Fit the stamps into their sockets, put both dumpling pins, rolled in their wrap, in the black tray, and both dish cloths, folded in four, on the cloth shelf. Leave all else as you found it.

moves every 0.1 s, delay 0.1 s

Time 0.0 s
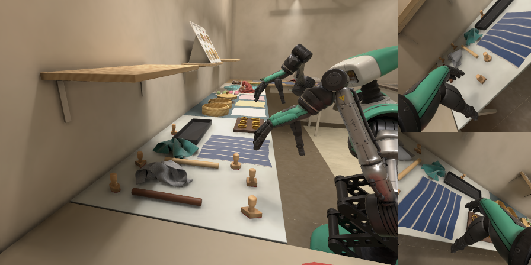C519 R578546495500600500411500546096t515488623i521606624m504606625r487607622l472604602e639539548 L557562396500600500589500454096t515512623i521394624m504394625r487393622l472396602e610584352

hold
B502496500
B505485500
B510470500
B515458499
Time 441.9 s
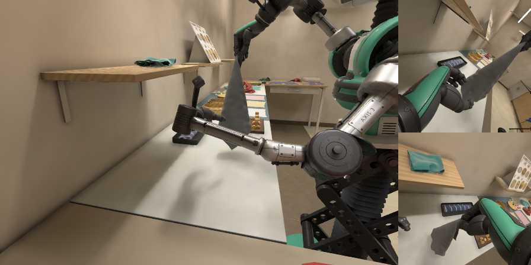C519 R537501470482598494437493577000t515541625i520550626m504547625r488547622l472549609e617451519 L514549432578531555557500418047t515484625i521422625m504422625r487422621l473420609e567549355

R501500502500487500500
R501500502499487500500
R502499501499487500500e510505513
R502499501500487500500
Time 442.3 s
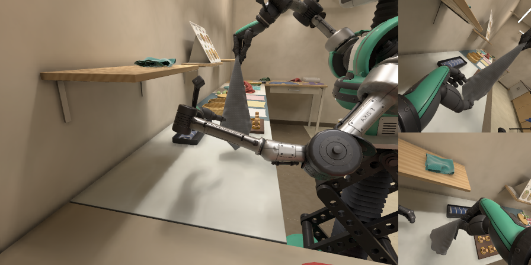C519 R538501471484598491423493563000t515541625i520550626m504547625r488547622l472549609e620454525 L515549432578531555557500418047t515484625i521422625m504422626r487422621l473420609e567549355

R502500501500487500500
R501500501500486500500
R501500501500486500500
R501499502500487500500
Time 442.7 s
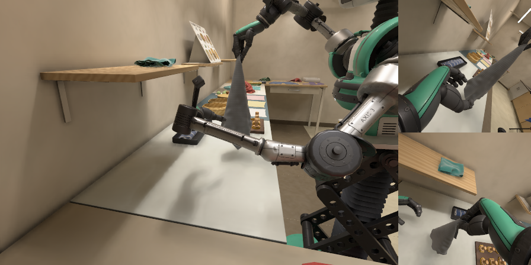C519 R539501471486598488412493546000t515541625i520550626m504547625r488547622l472549609e624457531 L515549432578531555557500418047t515484625i521422625m504422625r487422621l473420609e567550355

R501500502499487500500
R501500501499487500500
R501500501500487501500
R501500501500487501500e506507508
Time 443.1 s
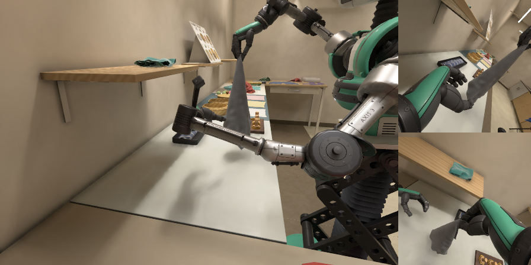C519 R539501472489598485404493528000t514541625i520550626m504547625r488547622l472549609e626461536 L515549432578531555557500418047t515484625i521422625m504422625r487422621l473420609e567550355

R501500501500487500500
R501499501500487500500
R501499502500487500500
R501500502500487500500
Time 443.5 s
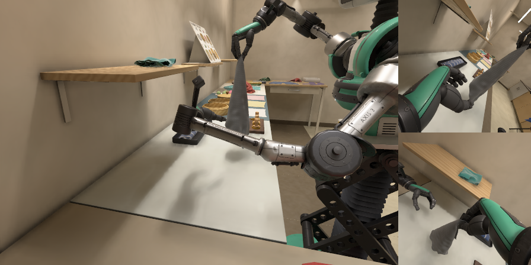C519 R539501472491598483401493508000t514541625i520550626m504548625r488547622l472549609e628465539 L515549432578531555557500418047t515484625i521422625m504422625r487422621l473420609e567550355

R501500501499487500500
R501499501499487500500
R501499501500487500500
R500499501500488500500
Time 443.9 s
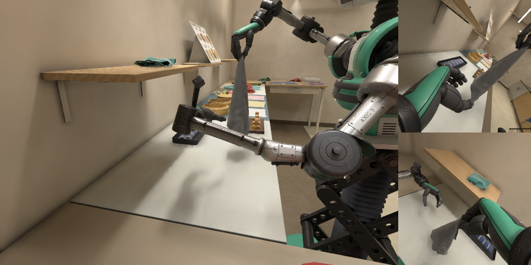C519 R540501473495598482401493488000t514541625i520550626m504548625r488547622l472549609e628470542 L515549432578531555557500418047t515484625i521422625m504422625r487422621l473420609e567550355

R500499500500492500500
hold
R500500500
hold
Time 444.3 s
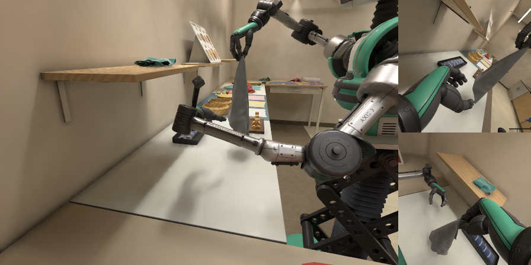C519 R540501473497598481403493476000t514541625i520550626m504548625r488547622l472549609e628472543 L514549432578531555557500418047t515484625i521422625m504422626r487422621l473420609e567550355

hold
R501500500500496500500
R501500500500491500500e499501500
R501499501500488500500
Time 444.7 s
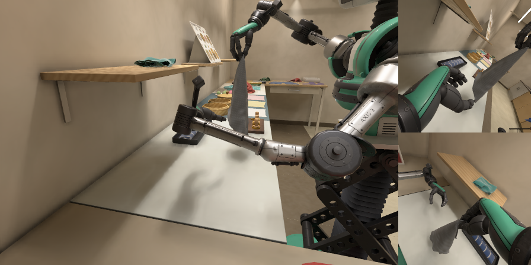C519 R540501473498598481404493474000t514541625i520550626m504548625r488547622l472549609e628473543 L515549432578531555557500418047t515484625i521422625m504422626r487422621l473420609e567550355

R501499501500487500500
R501500501500487500500
R501500501500486500500
R501500501500486500500
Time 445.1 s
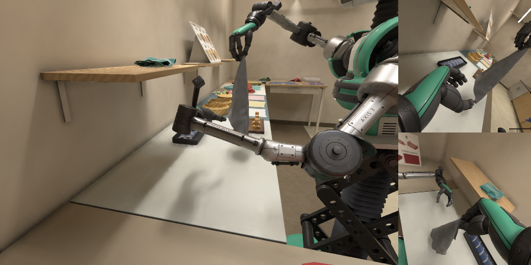C519 R541501473501598481410493457000t514541625i520550626m504548625r488547622l472549609e627475544 L515549432578531555557500418047t515484625i521422625m504422625r487422621l473420609e567550355

R501500501500487500500
R501499500500487500500
R501499500500487499500
R501500501500487499500
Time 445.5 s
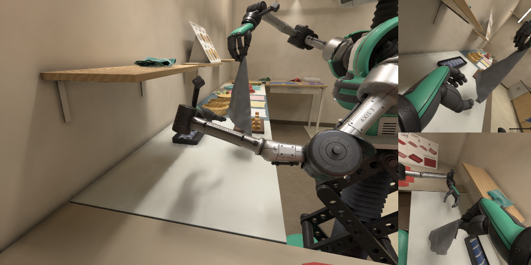C519 R541501474505598482421493439000t514541625i520550626m504548625r488547622l472549609e624478544 L515549432578531555557500418047t515484625i521422625m504422625r487422621l473420609e567550355

R501500501500487500500
R501501500500487500500
R501500500500487500500e493501496
R501499500500487500500
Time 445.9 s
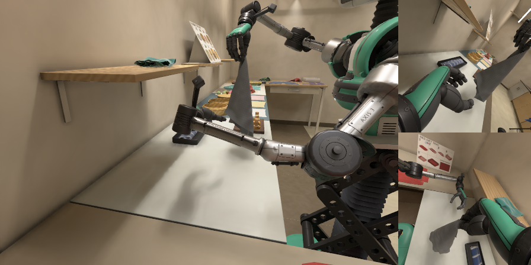C519 R542501474509598484435493425000t514541625i520550626m504548625r488547622l472549609e620481543 L515549432578531555557500418047t515484625i521422625m504422626r487422621l473420609e567550355

R502499500500487500500
R501499501500487500500
R501500501500487500500
R501500501500487500500
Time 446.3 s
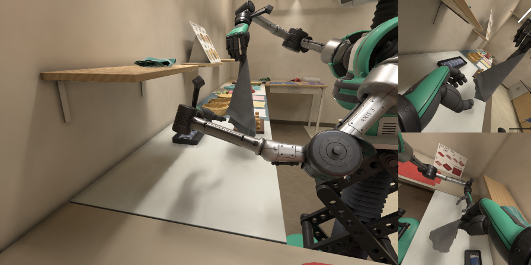C519 R542501474512598486451493413000t514541625i520550625m504548625r488547622l472549609e616482541 L515549432578531555557500418047t515484625i521422625m504422625r487422621l473420609e567550355

R501500500500487499500
R501499500500487499500
R501499500500487500500
R501500501500487500500
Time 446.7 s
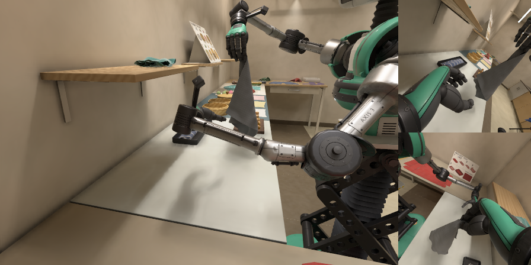C519 R543501475515598488469493405000t513541624i520550625m504548625r488547622l472549609e611484537 L515549432578531555557500418047t515484625i521422625m504422625r487422621l473420609e567550355

R502500501500487500500
R502500500500486500500m501493497e490499490
R501500501500487500500
R501500501500487500500
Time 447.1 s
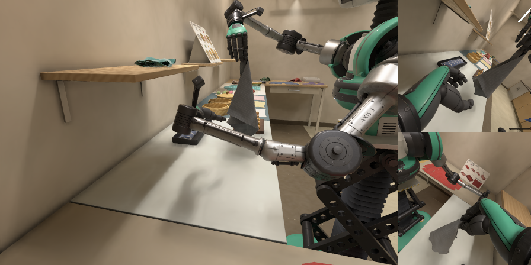C519 R543501475517598491489493401000t513541624i520550625m504549625r488547622l472549609e607484534 L514549432578531555557500418047t515484625i521422625m504422625r487422621l473420609e567550355

R501500501500487500500
R500500501501487500500
R501499500501487500500
R502499499500487500500
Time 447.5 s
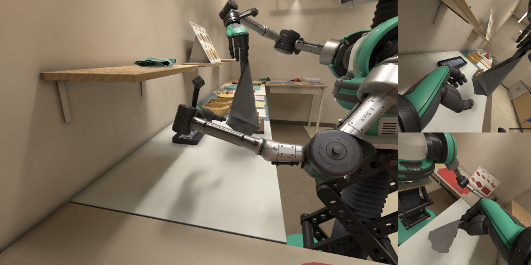C519 R543501476518598495508493401000t514541625i520550625m505549626r488547622l472549609e602484529 L515549432578531555557500418047t515484625i521422625m504422625r487422621l473420609e567549355

R501500499500487500500
R501500500500486499500e491497487
R502500501500486499500
R501500501501487500500
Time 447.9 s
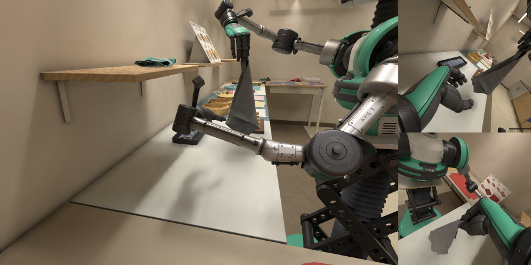C519 R544501476519598498528493404000t513541624i520550625m505549626r488547622l472549609e598484523 L515549432578531555557500418047t515484625i521422625m504422625r487422621l473420609e567549355

R501500500501487500500e493496487 Le500501500
R501499500500487500500e498485487
R502500500500487500500e503474487
R502499499500488500500e505470484
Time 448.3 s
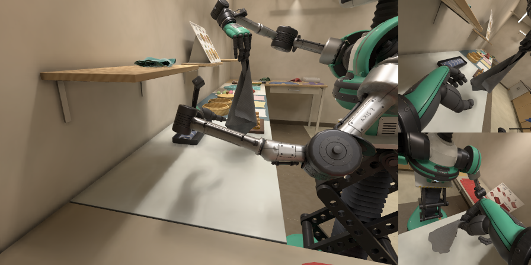C519 R544502476519598502547493412000t513541624i520550625m505549626r488547622l472549609e595481518 L514549432578531555557500418047t515484625i521422625m504422626r487422621l473420609e567549355

R502499500500491500500e504472483
R501499500500494500500e504479486
R500500501500497500500e502487490
R500500501501498501500e503492495
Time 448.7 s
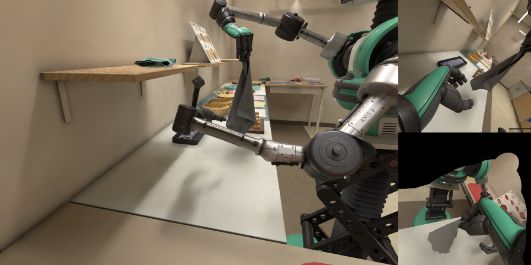C519 R545501476518598505559493419000t513541624i520549625m505549626r488547622l472549609e597470511 L515549432578531555557500418047t515484625i521422625m504422626r487422621l473420609e567550355

Re500497498
R500499500500500500500
hold
hold
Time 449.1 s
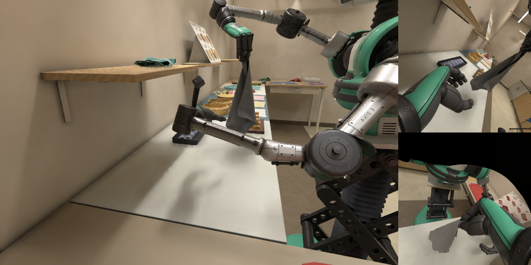C519 R545501477518598505560494420000t513541624i520549625m505549626r488547622l472549609e597468510 L515549432578531555557500418047t515484625i521422625m504422626r487422621l473420609e567550355

hold
hold
L502499502t500496500i500504500m500504500r500504500l500504500
L503498504499500499500t500494499i500502500m500502499
L506499507499499499500t500498500m500502500r500501500l500502500
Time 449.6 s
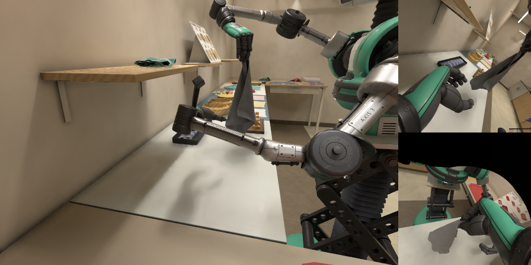C519 R545501477518598505560493420000t513541624i520549625m505549626r488547622l472549609e597468510 L515549433578531555557500418046t515484625i521423625m504423625r487423621l473420609e567550355

L508500511499499499500t500497500i500501500m500501500r500501500l500501500
L512501516499499499500t500491499i500505500m500503500
L514501520498499498500t500499500i500501500m500501500
L515500523498499498500t500502500i500501500m500501500
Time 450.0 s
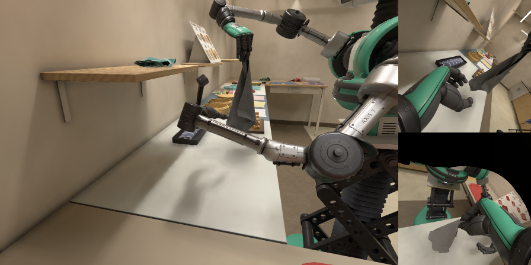C519 R545501476518598505560493420000t513541624i520549625m505549626r488547622l472549609e597468510 L518549437578531555558498419038t515478624i521426625m504426625r487425621l473423609e569551355

L516499524499499498500i500499500
L516499524498499498500
L515499523
L515498522498499499500
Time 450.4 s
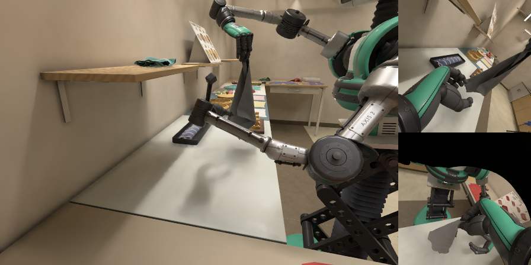C519 R545501477518598505560493420000t513541624i520549625m505549626r488547622l472549609e597468510 L525549448578530555559494420038t515480624i521427625m504427625r487426621l473423609e570554357

L517499520498499498500
L514500516
L511500513499499499500
L507499509
